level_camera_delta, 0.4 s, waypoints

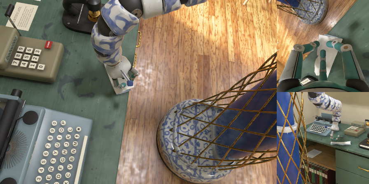R 54 827 434, 34 94 1, -94 34 -4, 22, tips 0 -19 147, 17 10 147, -16 10 147. Camera 1664, 11 90 42, 99 -12 0

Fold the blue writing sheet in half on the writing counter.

R499500500500500500499t500499499i500501501m500500500
